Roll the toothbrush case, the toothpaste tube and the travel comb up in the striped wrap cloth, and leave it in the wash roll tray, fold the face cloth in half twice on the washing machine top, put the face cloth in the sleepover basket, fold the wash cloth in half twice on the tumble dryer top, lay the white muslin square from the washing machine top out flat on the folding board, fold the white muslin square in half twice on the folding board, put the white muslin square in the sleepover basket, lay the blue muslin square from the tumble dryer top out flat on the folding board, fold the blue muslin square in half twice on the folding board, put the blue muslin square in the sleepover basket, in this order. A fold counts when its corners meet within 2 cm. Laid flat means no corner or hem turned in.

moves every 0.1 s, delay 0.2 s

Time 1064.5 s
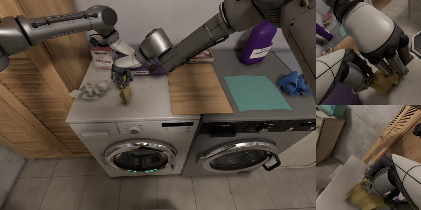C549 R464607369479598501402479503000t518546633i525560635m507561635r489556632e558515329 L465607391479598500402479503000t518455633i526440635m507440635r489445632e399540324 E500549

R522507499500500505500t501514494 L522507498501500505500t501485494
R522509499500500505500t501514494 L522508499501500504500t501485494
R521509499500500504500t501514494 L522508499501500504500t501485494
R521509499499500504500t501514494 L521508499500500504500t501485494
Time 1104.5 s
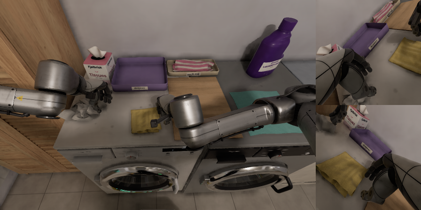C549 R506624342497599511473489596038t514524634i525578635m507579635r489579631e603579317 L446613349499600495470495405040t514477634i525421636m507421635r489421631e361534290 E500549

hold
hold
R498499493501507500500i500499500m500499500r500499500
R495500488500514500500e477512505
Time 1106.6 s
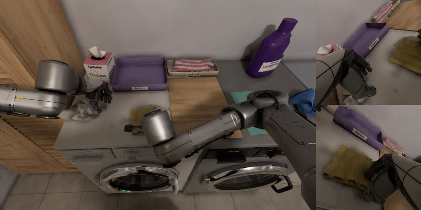C549 R500632334501600506515494599038t514524634i525578635m507578635r489579631e583588322 L446613349499600495470495405040t514477634i525421636m507421635r489421631e361534290 E500549

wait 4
Rt500499501
hold
R501502499
hold
R501502499500500500500
R501502499499500500500
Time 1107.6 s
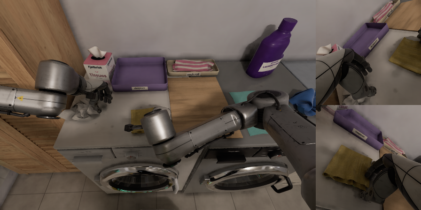C549 R500632334501600506515494599038t514524634i525578635m507578635r489579631e583588322 L446613349499600495470495405040t514477634i525421636m507421635r489421631e361534290 E500549

R501502500498500500500
Rt500498500
R501501499499500500500t500501500i500499500m500499500r500498500
R501501499499500500500t500504499m499500500r500496500
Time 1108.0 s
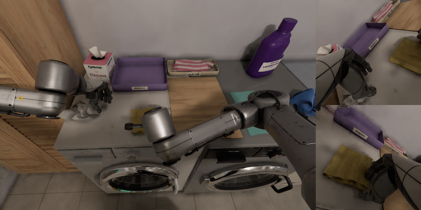C549 R500632334501600503515497599038t514524634i525577635m507578635r489579631e583588322 L446613349499600495470495405040t514477634i525421636m507421635r489421631e361534290 E500549

R501501500t501508499i499497500m500499500r500495500
R501502501t501514497i499494499m500497499
R501502501t500499500i500500501m500499500r500499500
R502501500t499497501i500498501m500497501r500499500
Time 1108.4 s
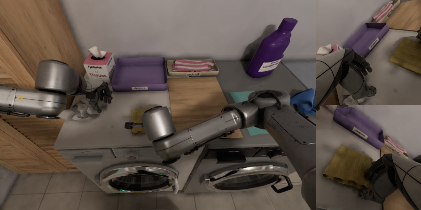C549 R500632335501600503515497599031t515529634i525576635m506577635r489574631e583588321 L446613349499600495470495405040t514477634i525421636m507421635r489421631e361534290 E500549

R502501500t499498501i500500501m500500501r500498500
R501502501t501510498i500496499m500498499
R501502501t502520495i499491497m500495498r500497500
Rt501518495
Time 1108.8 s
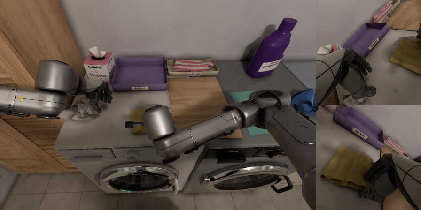C549 R500632335501600503515497599027t515530634i524572635m506575635r489572631e584587322 L446613349499600495470495405040t514477634i525421636m507421635r489421631e362534290 E500549

Rt500510497i500494499r500498500
R501501498t499502499m500498500r500497500
Rt498497502i500500501
Rt498494503i500501501m500500501r500497500
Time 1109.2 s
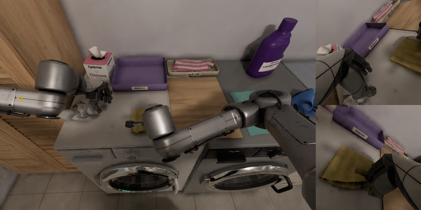C549 R500632336501600503515497599004t518548630i524565633m506570634r489569631e584587321 L446613349499600495470495405040t514477634i525421636m507421635r489421631e361534290 E500549

Rt498494503i500502501
R501502499t498495502m500500501r500498500
Rt499495501
R501499499t499494501i501503501
R501496497497500501500t498492502i501505501m500501500r500502500e502494502
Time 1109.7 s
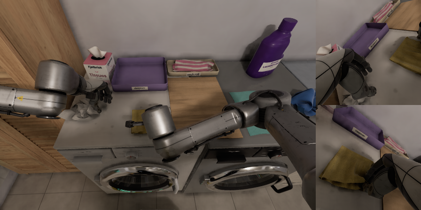C549 R500632336501600503515497599008t518544632i524565634m506570635r489566631e584587321 L446613349499600495470495405040t514477634i525421636m507421635r489421631e361534290 E500549

R501493495495498501500t499493501i501504501r500503500e505488504
R504487495498493500500t498490501i500506501m500504500r500508500e509483504
R507483497504488500500t499495501i500502501m500501501r500504500e515482502
R507485498507486501500t499494500i500504500m500503500r500506500e519484500
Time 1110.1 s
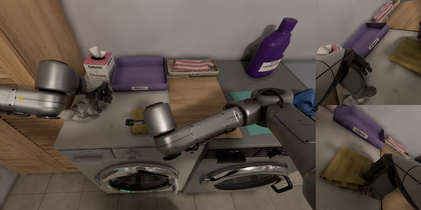C549 R500631335500600499514501599018t516536634i525569635m506570635r489567631e585585322 L446613349499600495470495405040t514477634i525421636m507421635r489421631e362534290 E500549

R508490500507485501500t499493500i500506500m500506500r500507500
R508494502506485501500t499493500i500507500r500507500
R507497503506485502500
R507498503506485503500
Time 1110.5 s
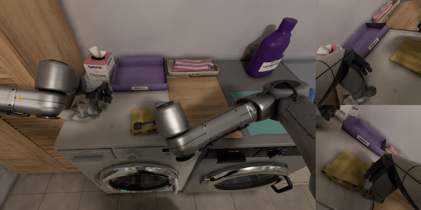C549 R503625335499600507495493600031t515527634i525574635m506574635r489575631e592578322 L446613349499600495470495405040t514477634i525421636m507421635r489421631e361534290 E500549

R507499503506485503500
R507499503506485503500e530491487
R507499503505485503500e530490486
R507499504505485503500e529490485
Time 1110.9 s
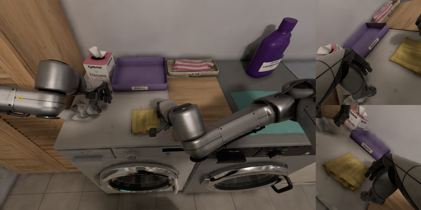C549 R505624337494599515474484595040t514523634i525579635m506578635r489579631e603575318 L446613349499600495470495405040t514477634i525421636m507421635r489421631e361534290 E500549

R508500504506485503500
R508499504506485503500
R508499503505485504500
R507499504505484504500
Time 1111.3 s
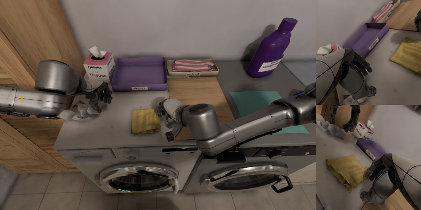C549 R507624339487597521454476585040t514523634i525579635m506578635r489579631e614571312 L446613349499600495470495405040t514477634i525421636m507421635r489421631e361534290 E500549

R507499504506485503500
R505499503504491502500
hold
hold
